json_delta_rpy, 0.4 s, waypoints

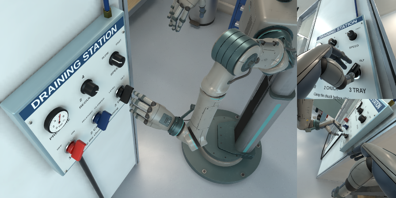R 352 101 213, 0 0 -100, 72 69 0, 93, tips 15 -10 122, 21 103 119, 4 105 123, -13 105 119, -28 101 98. L 493 360 96, 83 -53 -18, -39 -31 -87, 22, tips 18 -29 121, 28 -69 123, 6 -64 123, -12 -58 119, -27 -62 108. Camera 398 856 864, 7 -55 -84, -99 -12 0

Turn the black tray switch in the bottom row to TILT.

{"right": {"position": {"x": 0.1, "y": 0.4, "z": -0.1}, "rotation": {"roll": -0.1, "pitch": 0.0, "yaw": 0.0}}, "left": {"position": {"x": -55.6, "y": 29.4, "z": -0.3}, "rotation": {"roll": -0.1, "pitch": 0.0, "yaw": -0.2}, "grip": 1.00, "thumb": {"thumb_x": -2.4, "thumb_y": 39.2, "thumb_z": 0.6}, "index": {"index_x": -6.5, "index_y": -35.0, "index_z": -4.7}, "middle": {"middle_x": -1.6, "middle_y": -41.7, "middle_z": -0.5}, "ring": {"ring_x": -0.1, "ring_y": -44.2, "ring_z": 0.7}, "little": {"little_x": 0.3, "little_y": -36.2, "little_z": -7.1}}}
